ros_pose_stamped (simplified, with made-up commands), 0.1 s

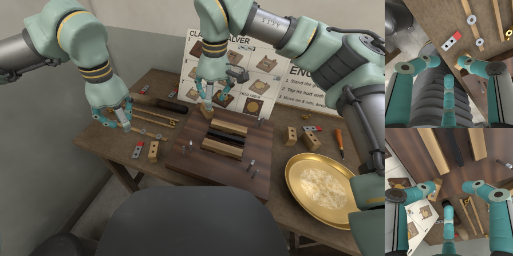R 498 -59 973, 4 -5 -100, -26 96 -6, 49, tips 0 -33 147, 28 17 146, -28 16 146. L 415 204 954, 0 0 -100, 94 -35 0, 33, tips 0 25 146, 21 -12 146, -21 -12 147. Base. Head 0 49. Camera 104 2 1289, 66 0 -75, 0 -100 0
right_pose: {position: {x: 0.4983, y: -0.0588, z: 0.9731}, orientation: {x: -0.133, y: 0.991, z: -0.027, w: 0.014}}
right_gripper: {position: 0.0488}
right_thumb: {thumb_x: 0.0000, thumb_y: -0.0329, thumb_z: 0.1465}
right_index: {index_x: 0.0280, index_y: 0.0166, index_z: 0.1465}
right_middle: {middle_x: -0.0276, middle_y: 0.0158, middle_z: 0.1464}
left_pose: {position: {x: 0.4152, y: 0.2038, z: 0.9540}, orientation: {x: 0.822, y: 0.569, z: 0.001, w: 0.000}}
left_gripper: {position: 0.0331}
left_thumb: {thumb_x: 0.0000, thumb_y: 0.0248, thumb_z: 0.1463}
left_index: {index_x: 0.0209, index_y: -0.0124, index_z: 0.1464}
left_middle: {middle_x: -0.0214, middle_y: -0.0120, middle_z: 0.1467}
base: {forward: 0.0000, left: 0.0000, turn_left: 0.000}
head: {pan: 0.000, tilt: 0.850}

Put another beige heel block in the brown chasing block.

right_pose: {position: {x: 0.4725, y: -0.1193, z: 0.9794}, orientation: {x: -0.064, y: 0.998, z: -0.021, w: 0.007}}
right_gripper: {position: 0.0487}
right_thumb: {thumb_x: 0.0000, thumb_y: -0.0327, thumb_z: 0.1465}
right_index: {index_x: 0.0276, index_y: 0.0167, index_z: 0.1466}
right_middle: {middle_x: -0.0271, middle_y: 0.0159, middle_z: 0.1461}
left_pose: {position: {x: 0.4156, y: 0.2033, z: 0.9539}, orientation: {x: 0.822, y: 0.569, z: 0.001, w: -0.001}}
left_gripper: {position: 0.0333}
left_thumb: {thumb_x: 0.0000, thumb_y: 0.0247, thumb_z: 0.1463}
left_index: {index_x: 0.0213, index_y: -0.0123, index_z: 0.1456}
left_middle: {middle_x: -0.0216, middle_y: -0.0120, middle_z: 0.1468}
